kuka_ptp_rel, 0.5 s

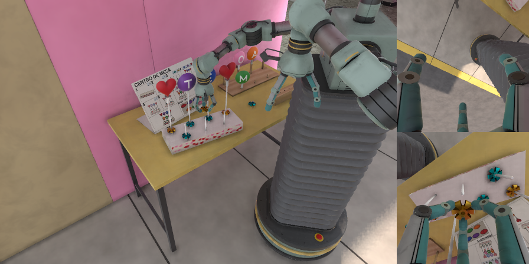R joints 83 2 -106 50 120 -87 88, 604 -16 188, 0 0 -100, 97 -24 0, 36, tips 0 -25 146, 23 13 146, -23 13 146. L joints 151 72 -114 131 -102 132 -63, 277 341 523, 0 1 -100, 26 -97 0, 142, tips 0 82 146, 71 -41 147, -71 -41 147. Torso joints 494. Base. Camera 398 1048 988, 17 -73 -66, -98 -19 -4

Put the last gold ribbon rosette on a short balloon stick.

R: PTP_REL {A1 -2.48, A2 -3.10, A3 -0.74, A4 -2.25, A5 -2.47, A6 2.06, A7 1.23}
R: GRIP(20.8)
L: PTP_REL {A1 -0.01, A2 -0.04, A3 0.03, A4 0.02, A5 0.05, A6 -0.03, A7 0.07}
